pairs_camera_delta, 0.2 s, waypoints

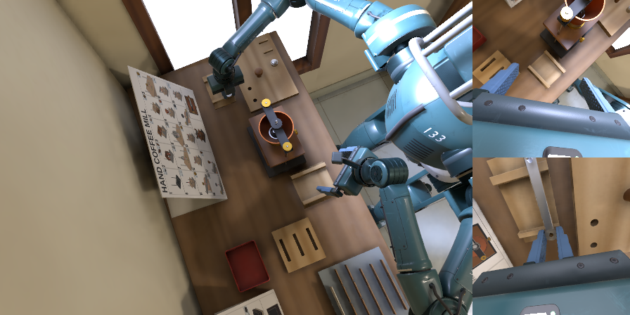R -26 -222 1343, 8 30 95, 93 -38 4, 19. L 256 35 1022, -34 1 94, 55 -81 21, 110. Base. Camera 1241, -9 -30 -95

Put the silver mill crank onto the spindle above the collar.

R: position x=+0 y=-11 z=-39 rotation rx=-0.1 ry=+0.3 rz=+0.1 grip=-10 | L: position x=+0 y=+0 z=+1 rotation rx=-0.3 ry=+0.4 rz=-0.3 | base forward=+0 left=+0 turn_left=+0.0
